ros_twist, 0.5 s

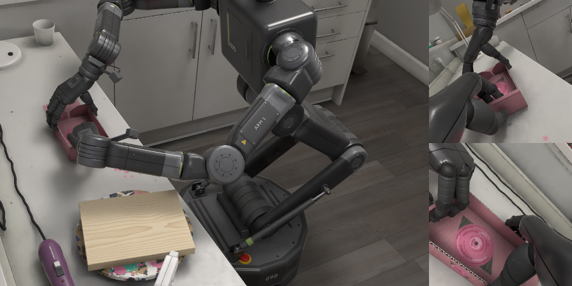R 578 -56 791, 1 0 -100, 98 19 1, 96, tips 15 -15 121, 21 110 121, 4 107 124, -13 106 122, -28 102 103. L 557 73 784, -20 -35 -92, -8 94 -34, 0, tips 16 -39 122, 22 -55 124, 2 -54 123, -11 -43 56, -22 -42 51. Base. Camera 846 1211 1775, -39 -67 -63, -90 42 10

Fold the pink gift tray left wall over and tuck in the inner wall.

right_twist: {linear: {x: -0.001, y: 0.000, z: 0.001}, angular: {x: 0.00, y: 0.00, z: 0.00}}
right_gripper: {position: 0.094}
right_thumb: {thumb_x: 0.000, thumb_y: 0.000, thumb_z: 0.000}
right_index: {index_x: 0.000, index_y: 0.000, index_z: 0.000}
right_middle: {middle_x: 0.000, middle_y: 0.000, middle_z: 0.000}
right_ring: {ring_x: 0.000, ring_y: 0.000, ring_z: 0.000}
right_little: {little_x: 0.000, little_y: 0.000, little_z: 0.000}
left_twist: {linear: {x: 0.000, y: 0.000, z: 0.002}, angular: {x: 0.00, y: 0.00, z: 0.00}}
left_gripper: {position: 0.000}
left_thumb: {thumb_x: 0.000, thumb_y: 0.000, thumb_z: 0.000}
left_index: {index_x: 0.000, index_y: 0.000, index_z: 0.000}
left_middle: {middle_x: -0.001, middle_y: 0.003, middle_z: -0.001}
left_ring: {ring_x: 0.000, ring_y: 0.000, ring_z: 0.000}
left_little: {little_x: 0.000, little_y: 0.000, little_z: 0.000}
cmd_vel: {linear: {x: 0.000, y: 0.000}, angular: {z: 0.000}}
